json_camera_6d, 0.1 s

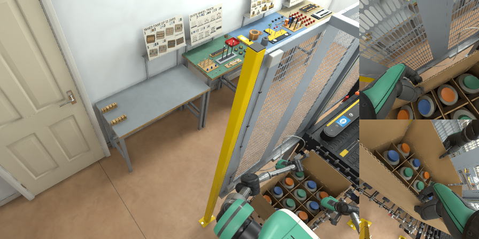R 863 536 1493, 32 61 73, -56 -50 66, 0, tips 16 41 123, 23 54 124, 6 54 124, -10 43 56, -22 42 51. L 681 336 1652, 26 67 69, 55 48 -68, 0, tips 15 -39 123, 22 -52 124, 5 -53 124, -10 -46 59, -22 -42 51. Base. Camera 1765, 1 -63 -78
{"right": {"position": [0.863, 0.536, 1.493], "rotation": [-0.764, 0.618, -0.184, -0.562, -0.498, 0.660], "gripper": 0.000, "thumb": [0.016, 0.041, 0.123], "index": [0.023, 0.054, 0.124], "middle": [0.006, 0.054, 0.124], "ring": [-0.010, 0.043, 0.056], "little": [-0.022, 0.042, 0.051]}, "left": {"position": [0.681, 0.336, 1.652], "rotation": [0.794, -0.559, 0.240, 0.547, 0.484, -0.683], "gripper": 0.000, "thumb": [0.015, -0.039, 0.123], "index": [0.022, -0.052, 0.124], "middle": [0.005, -0.053, 0.124], "ring": [-0.010, -0.046, 0.059], "little": [-0.022, -0.042, 0.051]}, "base": [0.000, 0.000, 0.000]}

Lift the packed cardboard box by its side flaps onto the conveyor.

{"right": {"position": [0.861, 0.537, 1.491], "rotation": [-0.764, 0.619, -0.182, -0.560, -0.495, 0.664], "gripper": 0.000, "thumb": [0.016, 0.074, 0.105], "index": [0.020, 0.040, 0.117], "middle": [0.004, 0.035, 0.111], "ring": [-0.011, 0.042, 0.056], "little": [-0.021, 0.041, 0.051]}, "left": {"position": [0.679, 0.335, 1.649], "rotation": [0.790, -0.561, 0.247, 0.555, 0.483, -0.677], "gripper": 0.000, "thumb": [0.021, -0.077, 0.100], "index": [0.020, -0.041, 0.118], "middle": [0.005, -0.039, 0.115], "ring": [-0.010, -0.045, 0.058], "little": [-0.021, -0.042, 0.051]}, "base": [0.000, 0.000, 0.000]}
